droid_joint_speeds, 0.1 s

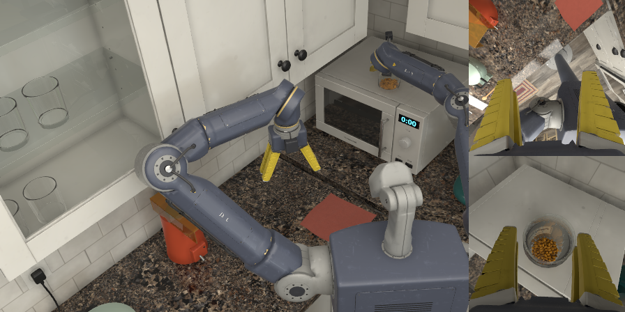R joints 111 10 -116 47 -124 70 45, 938 -180 369, 74 -25 -63, -32 -95 0, 99. L joints -5 138 51 125 -63 106 -144, 285 229 481, 0 0 -100, 18 -98 0, 110. Camera -776 249 1460, 76 9 -65, 1 -99 -12

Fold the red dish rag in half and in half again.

[0.28, 0.17, -0.08, 0.66, -0.12, 0.23, 0.33, 0.11, 0.00, 0.00, 0.00, 0.00, 0.00, 0.00, 0.00, 0.00]
